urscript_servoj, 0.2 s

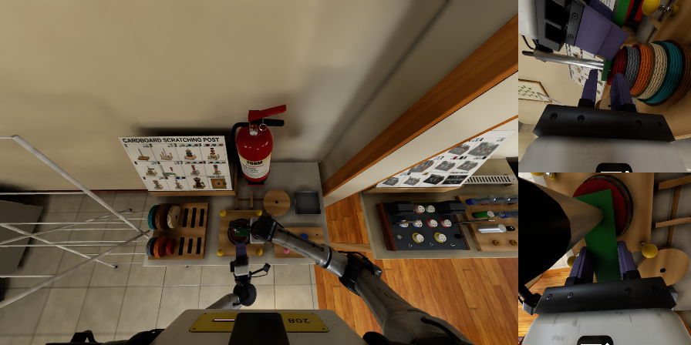R joints 9 17 -65 106 23 -78 -24, 249 33 117, 0 30 -95, 100 0 0, 39. L joints -23 14 -57 84 -114 -74 31, 191 78 116, 99 13 1, 1 0 -100, 24. Torso joints 538. Base. Head 0 69. Camera 216 0 913, 36 0 -93, 0 -100 0
servoj([0.1630, 0.2968, -1.1414, 1.8493, 0.3979, -1.3596, -0.4174]) # right
rq_move(149) # right
servoj([-0.4050, 0.2483, -0.9962, 1.4665, -1.9813, -1.2973, 0.5426]) # left
rq_move(191) # left
set_torso([0.538])
set_base([0.000, 0.000, 0.0000])
set_head([0.0014, 1.2014])

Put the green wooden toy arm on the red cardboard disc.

servoj([0.1618, 0.2963, -1.1422, 1.8404, 0.3970, -1.3507, -0.4200]) # right
rq_move(165) # right
set_base([0.000, 0.000, 0.0002])
